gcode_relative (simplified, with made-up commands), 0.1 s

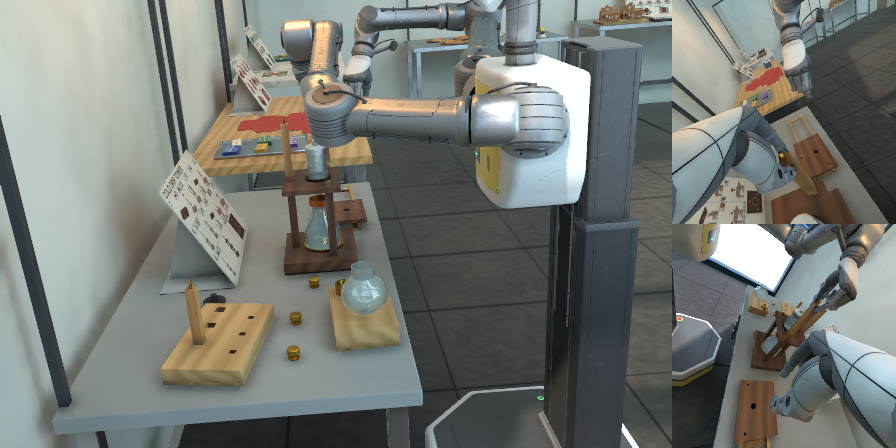R 363 -561 343, 0 0 -100, 45 89 0, 18, tips 15 27 134, 17 75 135, 7 47 80, -11 44 71. L 480 -340 389, -16 -4 -99, -8 100 -3, 6, tips 16 -34 134, 18 -64 135, 7 -48 67, -11 -47 60. Base. Camera 455 1425 727, 1 -94 -35, -100 2 -7

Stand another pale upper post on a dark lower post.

T2 G91 G1 X-1.1 Y-0.8 Z-3.6 A0.0 B0.0 C0.0 S0.0
